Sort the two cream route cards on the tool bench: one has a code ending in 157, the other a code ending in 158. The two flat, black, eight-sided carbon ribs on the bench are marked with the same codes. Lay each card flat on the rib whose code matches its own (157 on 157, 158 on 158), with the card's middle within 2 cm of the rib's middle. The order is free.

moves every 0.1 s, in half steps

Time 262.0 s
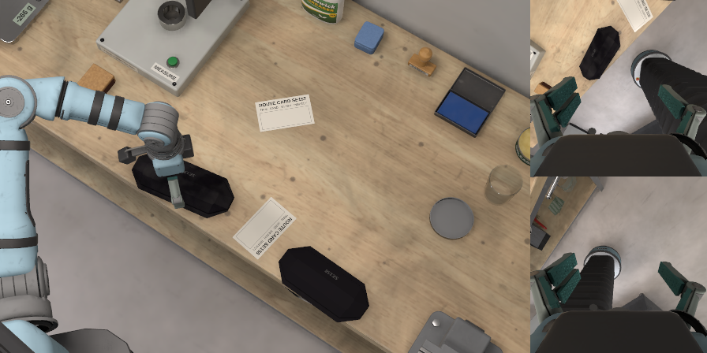C569 R539908260500600500519500402120e483870250 L449895405500600500519500402120e392821408

hold
R500502500 L500502500
R500510500e500510500 L500510500e500510500
R500520500e500522500 L500520500e500522500
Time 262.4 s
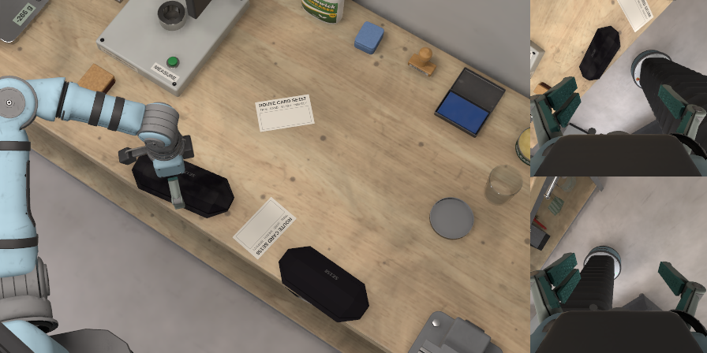C569 R539910260500600500519500402120e483870250 L449896405500600500519500402120e392822408

R500532500e500534500 L498532499e498534499
R500540500e500540500 L500540500e500540500
R500548500e498546499 L500548500e502544501
R500546500e500544500 L500546500e502542501
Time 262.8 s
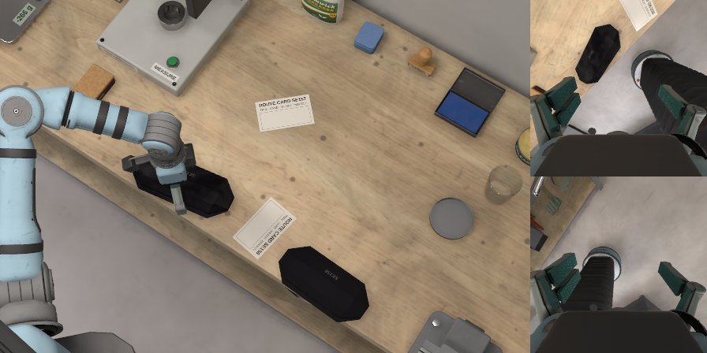C569 R539920260500600500519500402120e483879250 L449906405500600500519500402120e393830408

R500540500e500540500 L500538500e500540500
R498540499e500542500 L500540500e500540500
R498538499e500540500 L498538499e500540500
R500536500e500538500 L498534499e498538499
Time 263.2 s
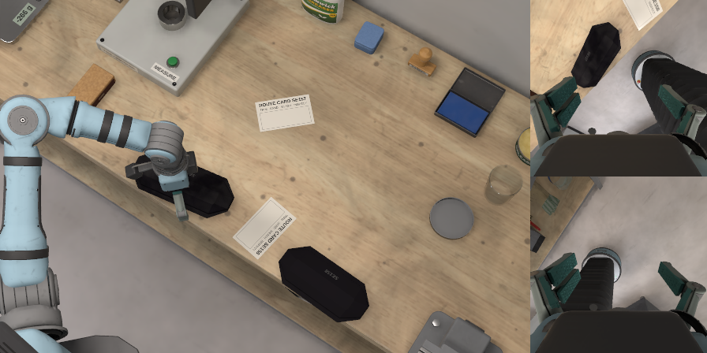C569 R539928260500600500519500402120e483888250 L449915405500600500519500402120e393839408

R500538500e500538500 L500538500e500540500
R500542500e500542500 L500544500e500542500
R500538500e500540500 L500538500e500540500
R500540500e500542500 L500540500e500540500
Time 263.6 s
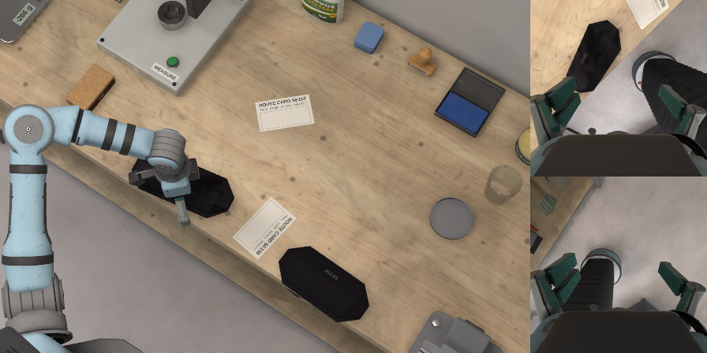C569 R539937260500600500519500402120e483897250 L449924405500600500519500402120e392848408

R500540500e500542500 L500540500e500540500
R498542499e500542500 L498542499e500542500
R498536499e500538500 L498534499e498538499
R500538500e500538500 L500538500e500538500
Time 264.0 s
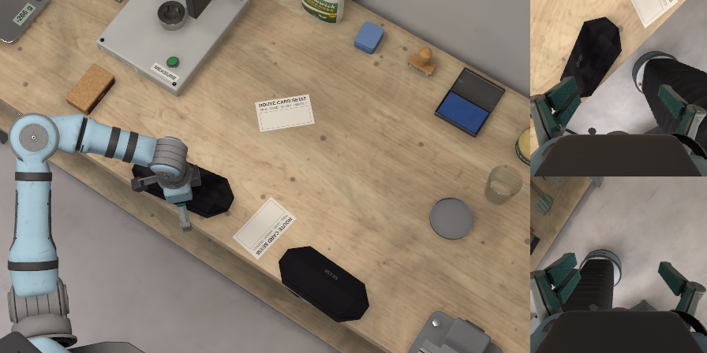C569 R539946260500600500519500402120e483906250 L449933405500600500519500402120e392857408

R500538500e500538500 L500538500e501538498
R500540500e500540500 L500540500e500540500
R500540500e500540500 L501540498e500540500
R500538500e500540500 L501538498e500538500
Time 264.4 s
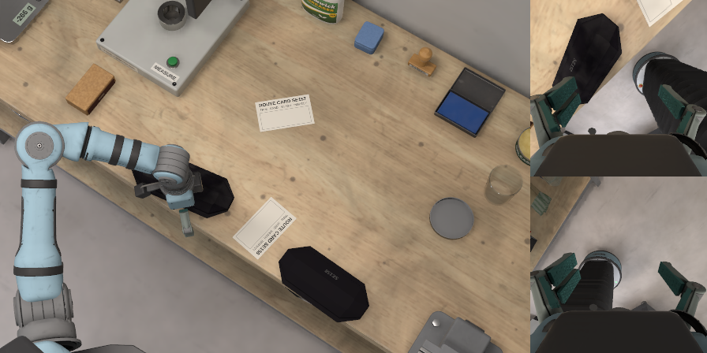C569 R539955260500600500519500402120e483915250 L450942405500600500519500402120e393866408

R500534500e500538500 L498534499e498538499
R498526499e503532499 L498526499e497534498
R498514499e501520498 L500516500e498520499
hold
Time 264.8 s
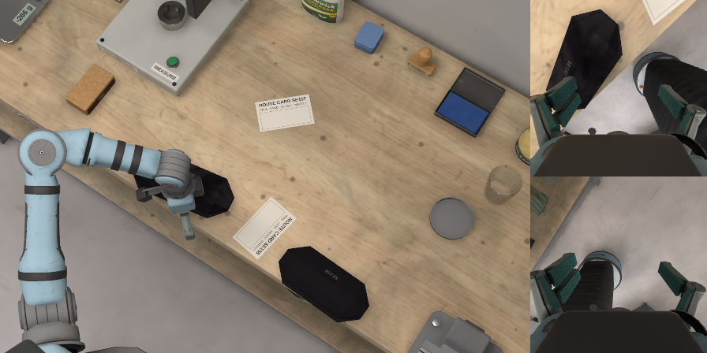C569 R539960260500600500519500402120e483922250 L450946405500600500519500402120e392873408

hold
hold
hold
hold
R500502500 L502500501499502497500
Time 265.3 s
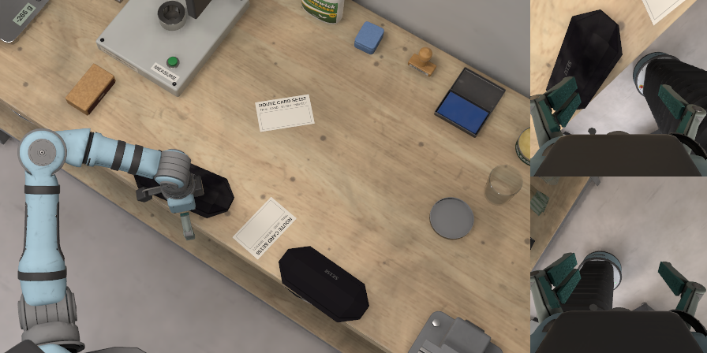C569 R539960260500600500519500402120e483921250 L450946405500600500519500402120e392873408

L511496505496506491500
L525488508495512478500
R500500500 L543484510493520465500
L559480507492526455500
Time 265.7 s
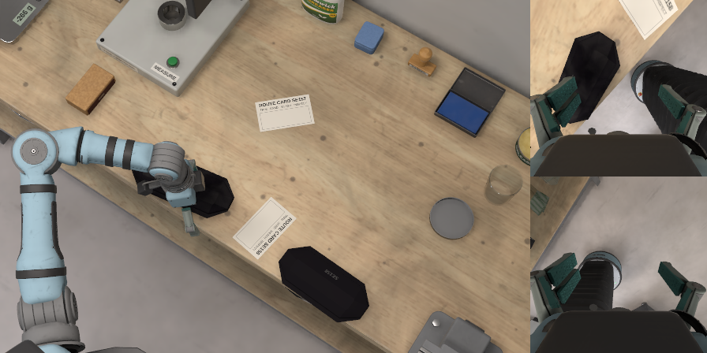C569 R539960260500600500519500402120e483921250 L455944407516599495509493401120e387882411

L573474502492532451500
L583468494494534447500e513616510
L584462485498530450500e534628506
L582462477500528453500
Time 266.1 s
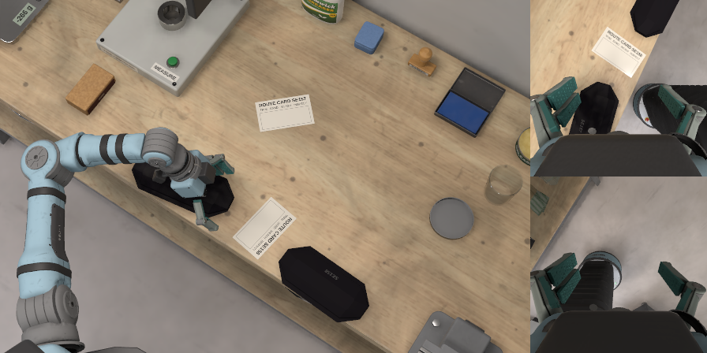C569 R539960260500600500519500402120e483921250 L471937406547586483482490402120e388907414

L565468478502522466500
L540478484502512480500
L519490493
L504498498500500496500
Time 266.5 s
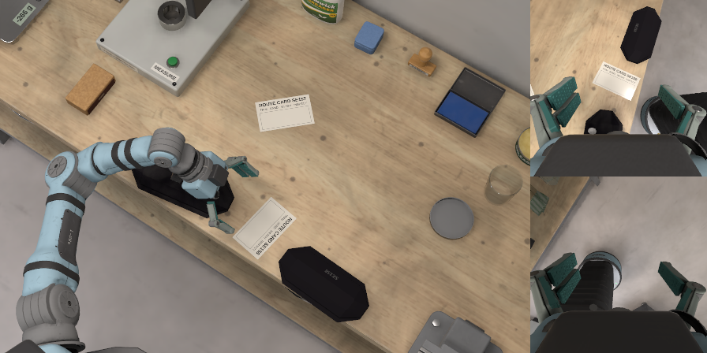C569 R539960260500600500519500402120e483921250 L480932403558578478470496405120e395917412

hold
L500500500
L503502499500500500460
L511510497500500500460
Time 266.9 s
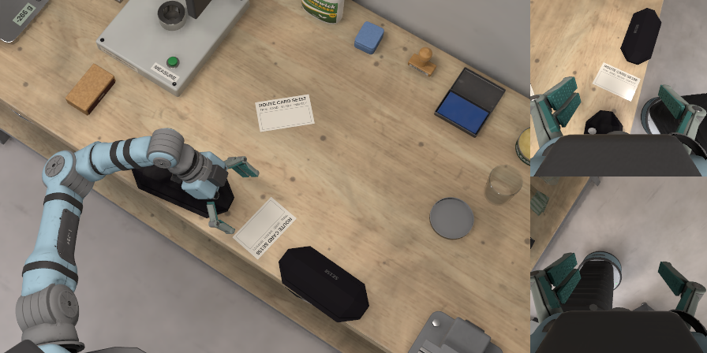C569 R539960260500600500519500402120e483921250 L481933403559577478470496405120e394917412

L518520497502500501460
L526532495503502502460
L531540491503502502460
L534546490503500502460
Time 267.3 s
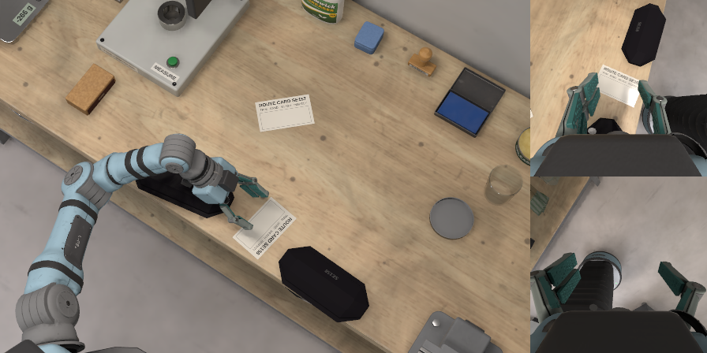C569 R539960260500600500519500402120e483921250 L486939402558578478468497405055e403927409

L533548492504500500460
L529548492504502500461
L524548491
L519542493504500500500
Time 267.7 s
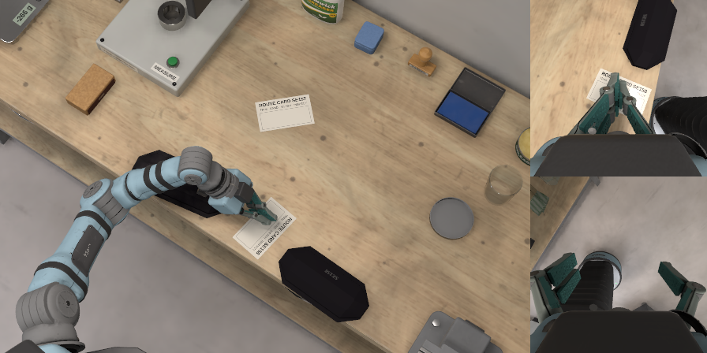C569 R539960260500600500519500402120e483921250 L493950400557579479467498406000e410936404

L511534497
L504518500
L500504500
hold
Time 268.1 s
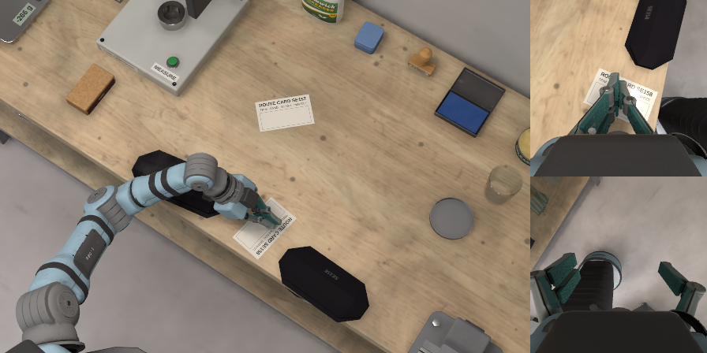C569 R539960260500600500519500402120e483921250 L494954400557580480467500406000e411939402

hold
L503512499
L505522499
L503526499
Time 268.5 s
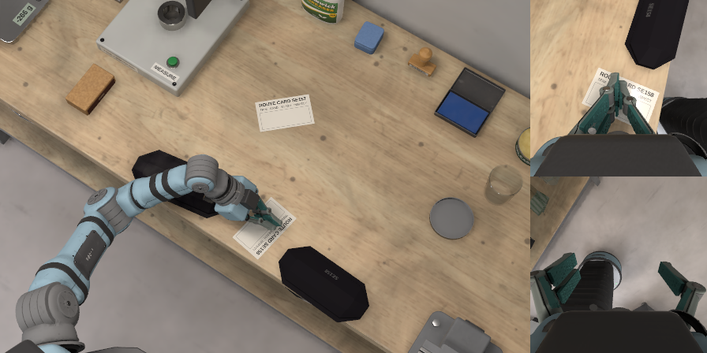C569 R539960260500600500519500402120e483921250 L495957400557580480467500406000e411940401

L500522500
L496512495
L489510487
L478510468
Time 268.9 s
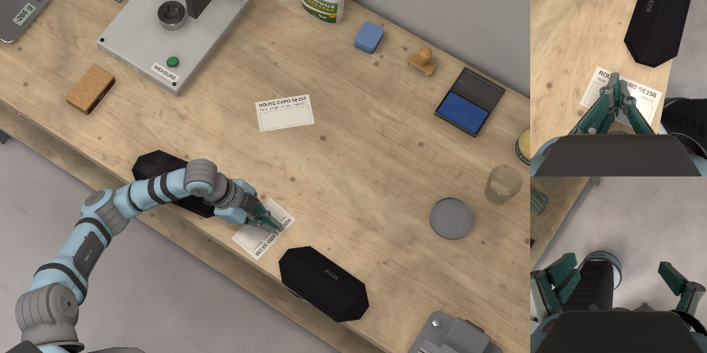C569 R539960260500600500519500402120e483921250 L494959399558579481468501405000e408941401

L465512450
L466512451
L473512463
L487512478495502504500
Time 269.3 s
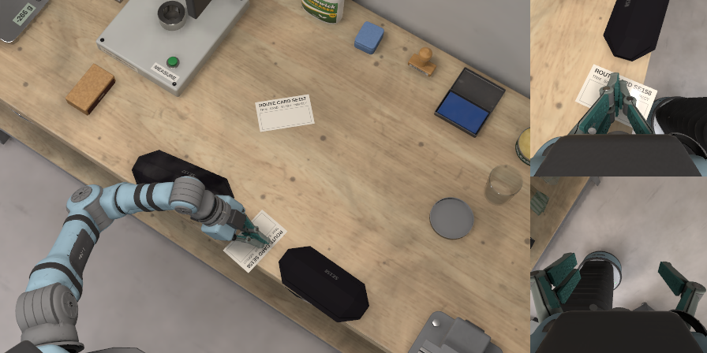C569 R539960260500600500519500402120e483921250 L487959390559579482468502405000e401940403

hold
hold
hold
L492510490
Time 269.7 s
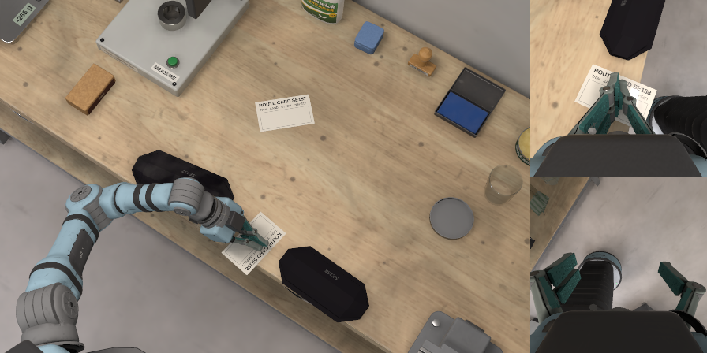C569 R539960260500600500519500402120e483921250 L487959389558580481467501405000e401940403

L486510484
L485512482
L486512484
L490512489
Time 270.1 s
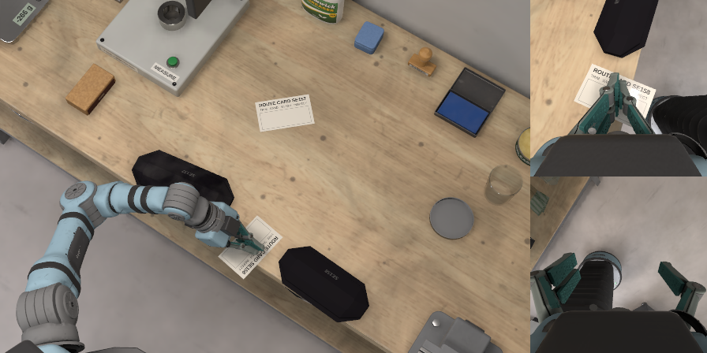C569 R539960260500600500519500402120e483921250 L485959387558579481468501405000e398938404

L496510495
L498496496
L499482495496500502526
L511468478492502493500
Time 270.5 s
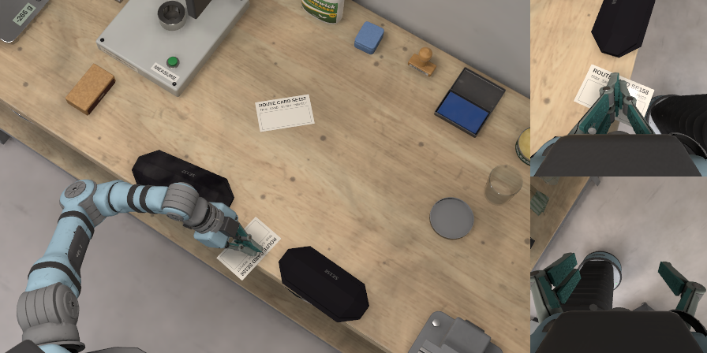C569 R539960260500600500519500402120e483921250 L484957386557580480468500405000e398937405

L523470455488504486500
L528492426479504480500
L529516405474506477500
L518530401472508476500
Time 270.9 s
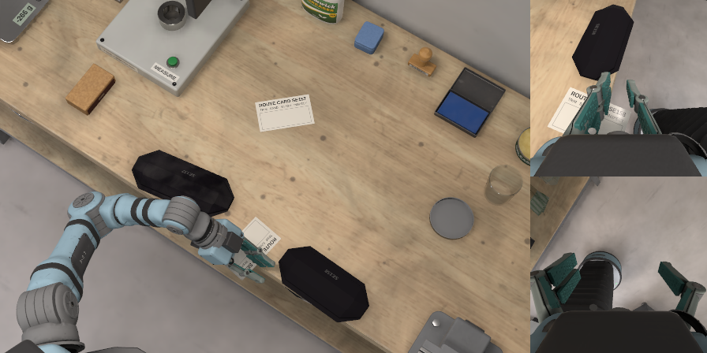C569 R539960260500600500519500402120e483921250 L490955371566568468464491407026e401946399

L503540406476508478500
L493556423485502479500
L488570451496494479500
L483582490517484480500
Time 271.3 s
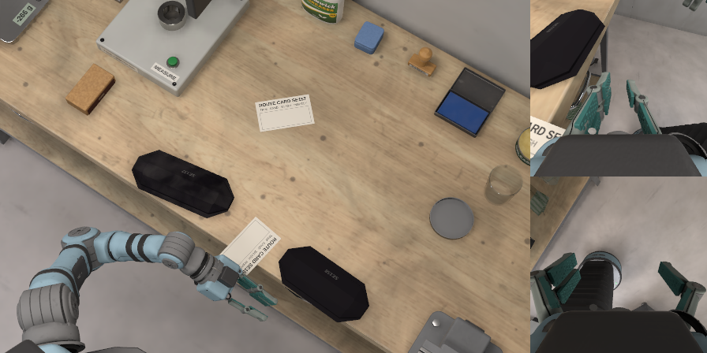C569 R539960260500600500519500402120e483921250 L490967355576552461461488409026e392961384

L479582527535476481500
L475562546545474483500
L471544552552474484500
L465528546553476486500
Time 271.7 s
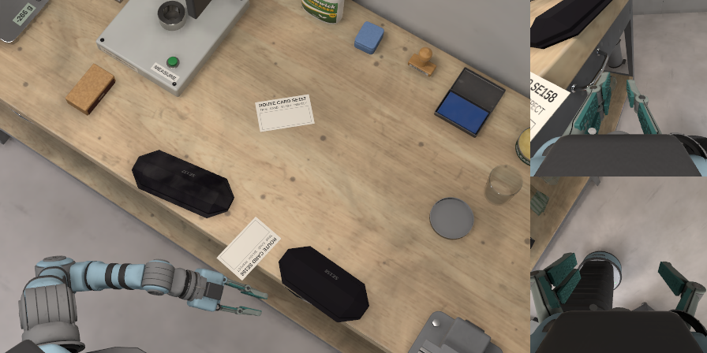C569 R539960260500600500519500402120e483921250 L486980361586549486476516404026e377967371

L459518541553480486500
L458506535554484488500
L460498532556486489500
L458488526557488490500
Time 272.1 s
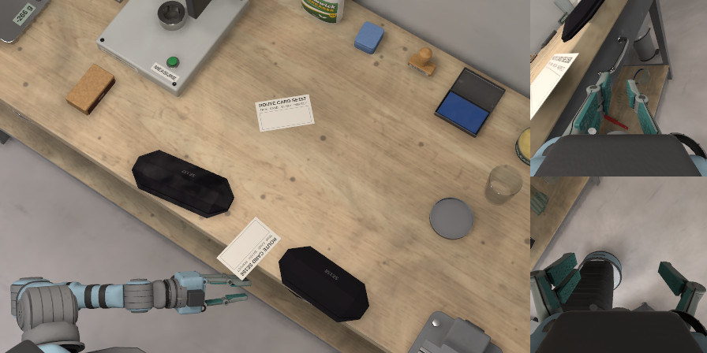C569 R539960260500600500519500402120e483921250 L476982371591538518492558419026e365967360

L459478517558490493500
L463472508558494493500
L466468503559496496500
L471466494556500496500
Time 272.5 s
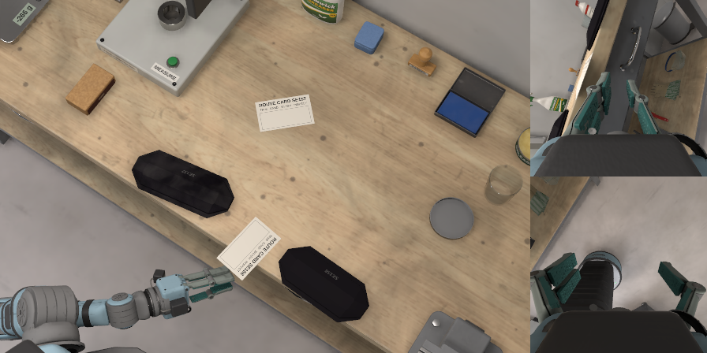C569 R539960260500600500519500402120e483921250 L468976373591522534498587450026e356965349

L476462485556502496500
L482456480559504496500
L491456476556506496500
L509468485539506498500
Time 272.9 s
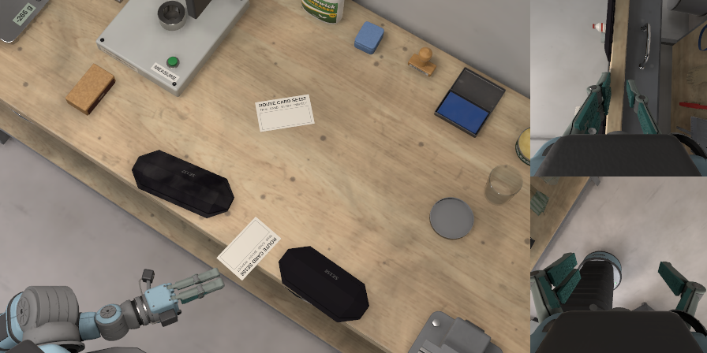C569 R539960260500600500519500402120e483921250 L464967369593505537498599490026e351963339

L525482497520504498500
L522492502
L509498501503502499500
hold
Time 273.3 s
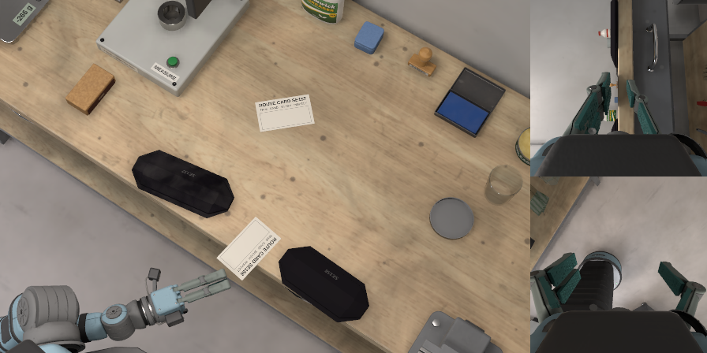C569 R539960260500600500519500402120e483921250 L468965369593501536499600499026e355965339

hold
hold
hold
L513500506
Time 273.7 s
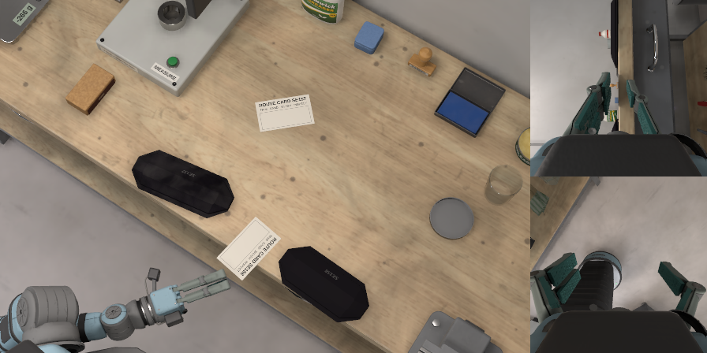C569 R539960260500600500519500402120e483921250 L468965369593501536499600499026e355965339

L526500511
L532498512
L532498512
L524500510
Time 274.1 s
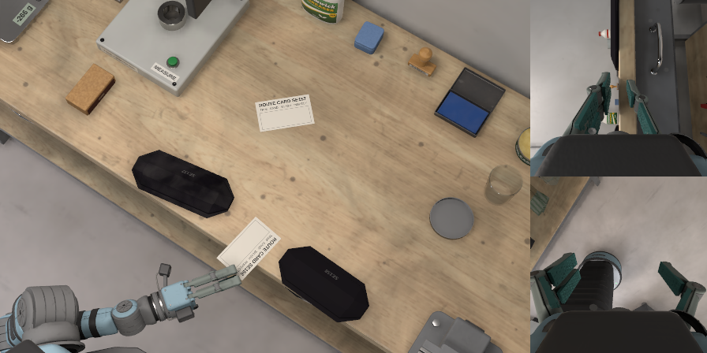C569 R539960260500600500519500402120e483921250 L474964372593501536499600499026e361969343

L516500508499500502488
L511500505
L506502501
L502500501
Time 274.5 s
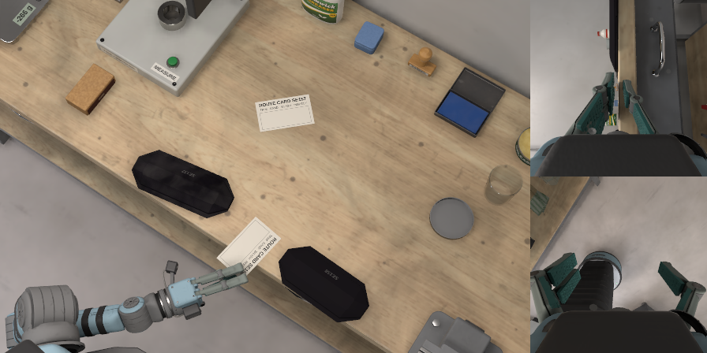C569 R539960260500600500519500402120e483921250 L477965373593502536499600499014e364970344

hold
L500500500
L500500500500500500486
hold
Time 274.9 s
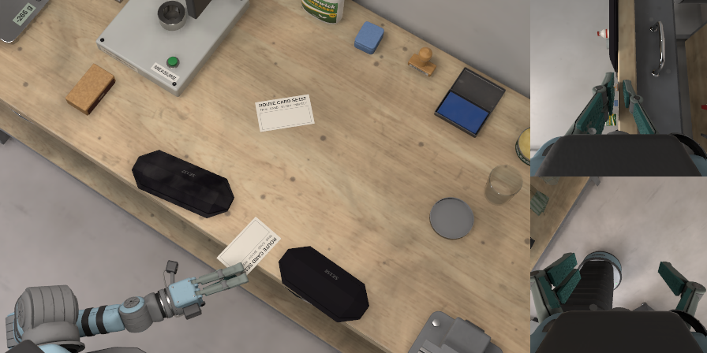C569 R539960260500600500519500402120e483921250 L477965373593502536499600499012e364970345

hold
hold
hold
hold
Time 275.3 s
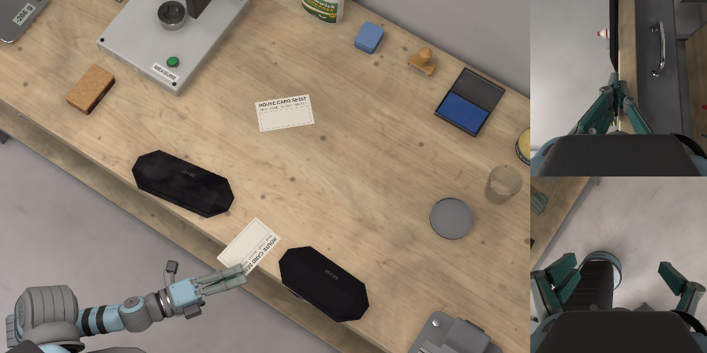C569 R539960260500600500519500402120e483921250 L477964373593501536499600499000e364970345

L501488498500500500500
L502474497
L512460491499504502500
L528450484499510502500
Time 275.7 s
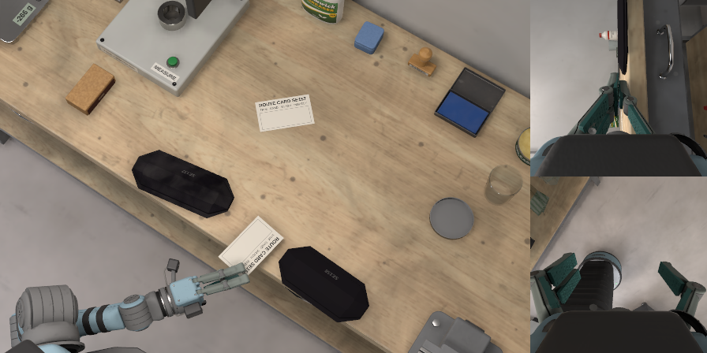C569 R539960260500600500519500402120e483921250 L479958372594503534498600498000e366971345

L544450473497516501500
L560454464496522502500
L572464459494526506500
L579474459494530506500
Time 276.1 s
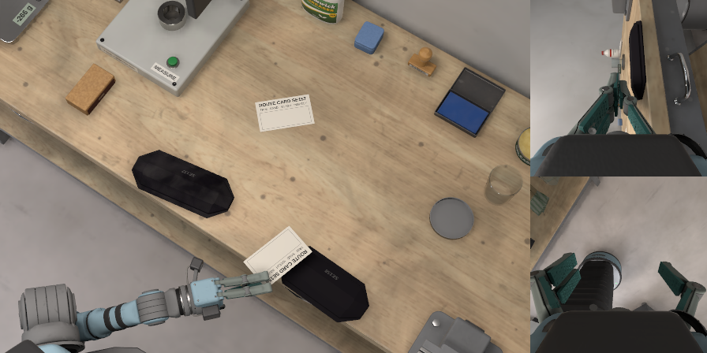C569 R539960260500600500519500402120e483921250 L493949364598506520495600496000e383975345

L584484462494532506500
L585494465494530506500
L568506473494524506500
L545514483497518505500
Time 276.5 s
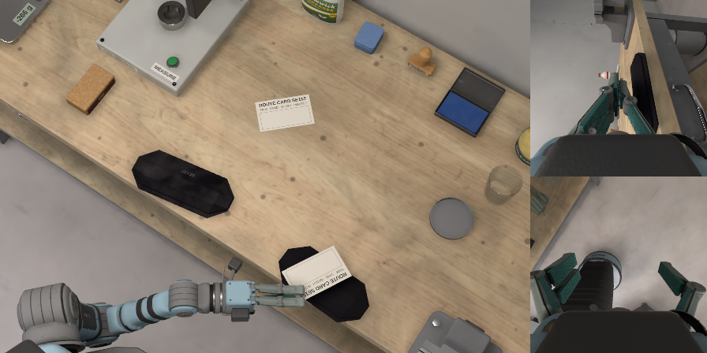C569 R539960260500600500519500402120e483922250 L510949357599510501490599493000e401975348

L523512493499510502500
hold
hold
hold
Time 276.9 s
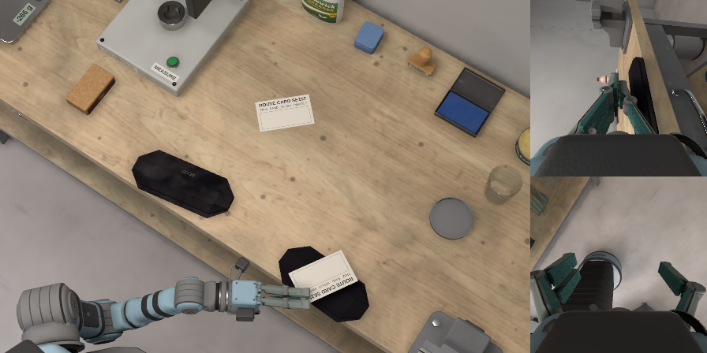C569 R539960260500600500519500402120e483921250 L512950357599510498490599493000e403975350

L502514501
L503526499
L503526499
L500522500
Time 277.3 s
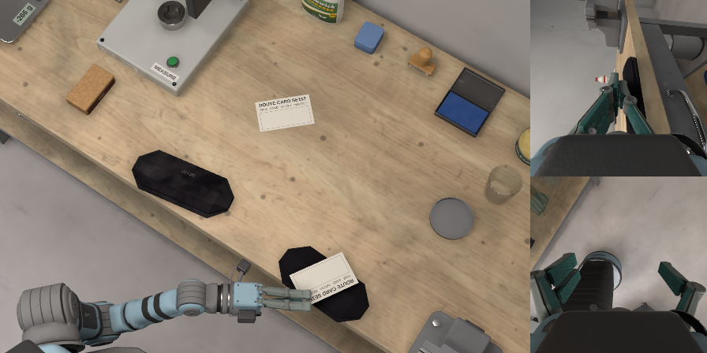C569 R539960260500600500519500402120e483921250 L512955357599510498490599493000e402975349

L500514500
L500506500500500500521
L500502500
hold
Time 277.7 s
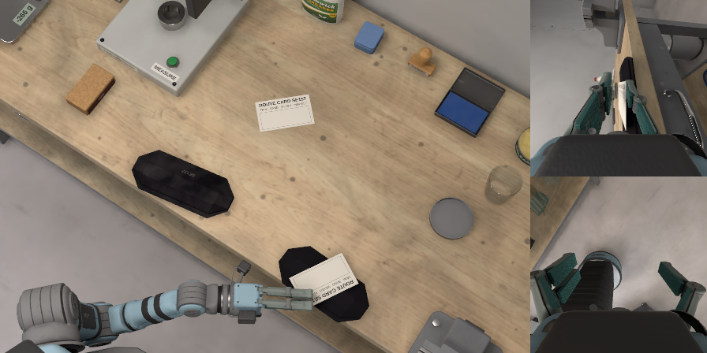C569 R539960260500600500519500402120e483921250 L512956357599510498490599493027e401975349

hold
hold
hold
L488498500
L474496501
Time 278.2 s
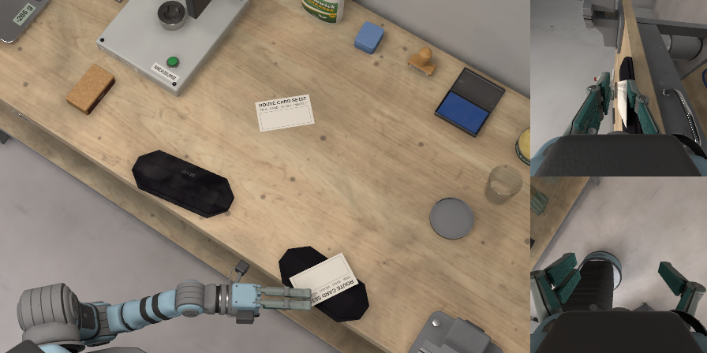C569 R539960260500600500519500402120e483921250 L511956357599510498490599493027e400975349

L460498501
L449498499
L453486497496496500500
L463472499488492500473
